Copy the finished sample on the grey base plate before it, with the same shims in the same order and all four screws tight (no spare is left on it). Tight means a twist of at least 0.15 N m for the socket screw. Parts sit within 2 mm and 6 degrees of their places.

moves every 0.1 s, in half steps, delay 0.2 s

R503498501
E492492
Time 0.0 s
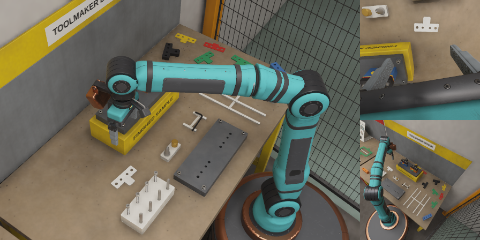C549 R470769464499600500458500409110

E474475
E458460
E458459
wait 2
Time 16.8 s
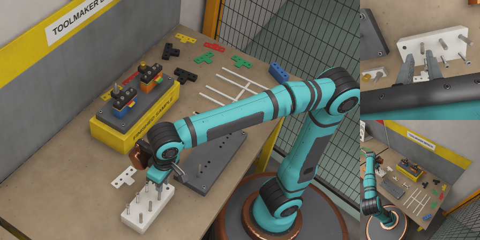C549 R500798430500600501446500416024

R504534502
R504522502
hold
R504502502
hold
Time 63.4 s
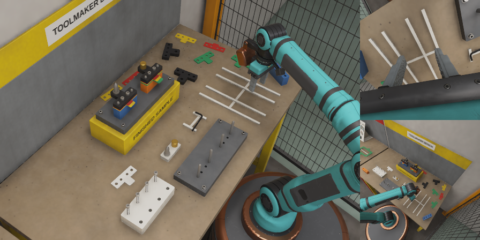C549 R590790543498600499427498431056

R573500603501518498500
R574500602501518498500
R574500600501518498500
R576502600501518498500
R572504596501518498500
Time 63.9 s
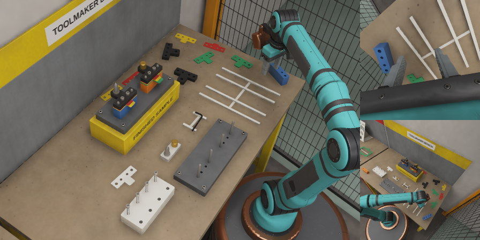C549 R606790565498600499418498442056

R566506590501516498500
R555508578501514498500
R542518559501510498500
R529530539501508498500
R515536519
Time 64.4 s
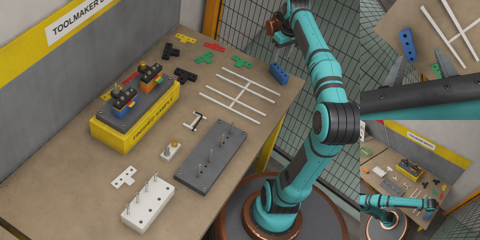C549 R620791585498600499412498453056

R504536506
R499526502
R500516500
hold
hold
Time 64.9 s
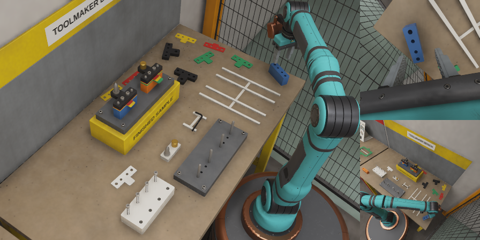C549 R622798589499600500411499455056

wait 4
R500498496
hold
hold
hold
R504506500500500500492
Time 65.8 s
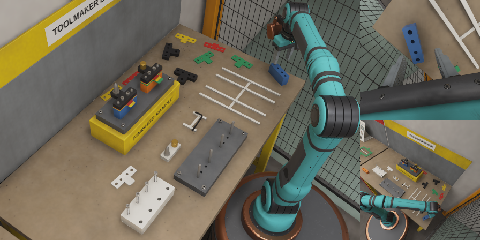C549 R622799589499600500411499455056

R507514504
R511530505
R514542507
R515550505
R513554506
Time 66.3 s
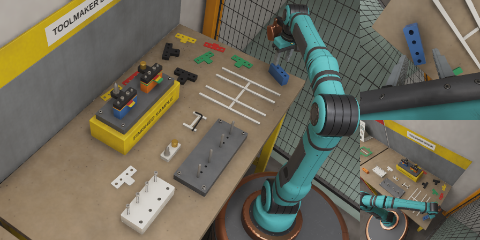C549 R623803590499600500411499455048

R507556504
R502552501
R498546499
R499536497
R501526498
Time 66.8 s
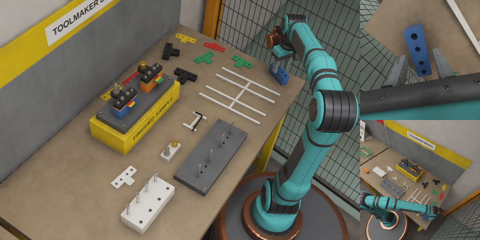C549 R625815591499600499411499455048

R502516496
hold
hold
R501498498
hold
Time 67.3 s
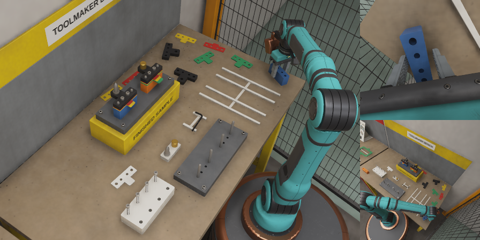C549 R625820591499600500411499455048

hold
R501498498500500500460
R501498498500500500460
R501498498500500500460
R502498496502500501469
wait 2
R501498498500500500500
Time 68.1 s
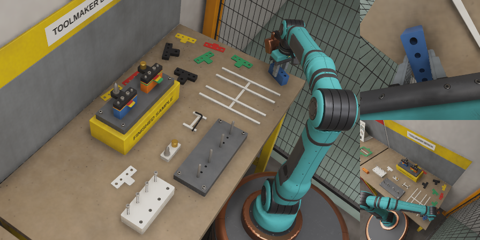C549 R625820591499600500411499455032

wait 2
R499494497
R499490497
R501484498
R502480496
R502480496
R502482496
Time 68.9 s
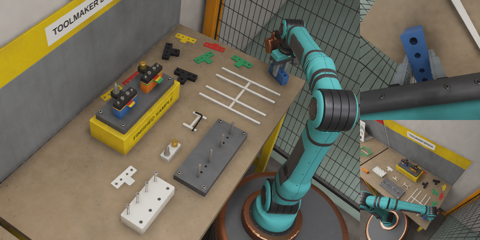C549 R625819591499600500411499455032

R501484498
hold
hold
R502496496
hold
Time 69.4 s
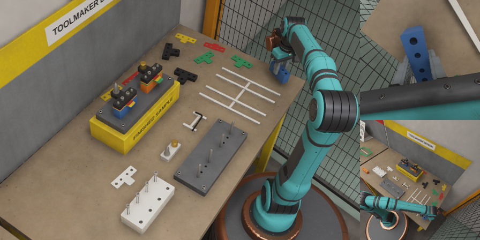C549 R625817591499600500411499455032

hold
hold
R501484498
R503472499
R504452497
R504436497
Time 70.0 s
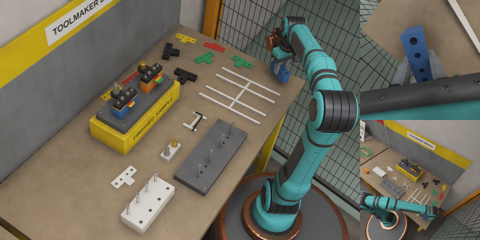C549 R625816591499600500411499455032

R501412498
R499398497
R490394484500504500500
R478404464500508500500
R461434438500514500500
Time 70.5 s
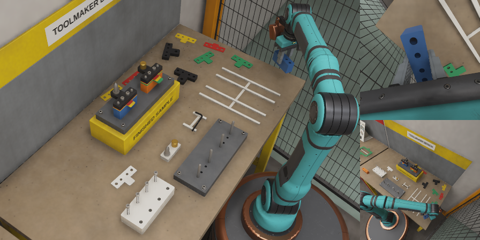C549 R625799591499600500411499455032

R447464420500518500500
R437486410500522500500
R434492408500522500500
R434494403500522500500
R437496399499522502500
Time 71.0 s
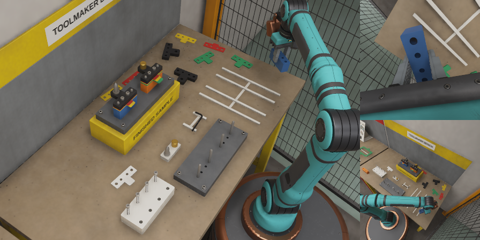C549 R615789577500600500406500467032

R439496398499524502500
R439496401499524502500
R437496404500522502500
R438498405500522502500
R437498406500522502500
